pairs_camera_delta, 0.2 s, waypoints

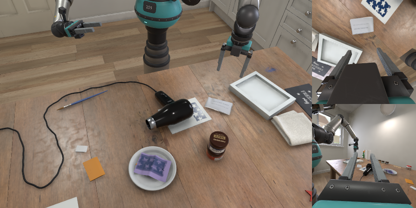R -250 -316 973, 85 11 -51, -45 66 -61, 40. L 295 -131 941, -1 67 74, -90 -33 29, 80. Camera 744, 1 -67 -74

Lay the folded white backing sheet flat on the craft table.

done
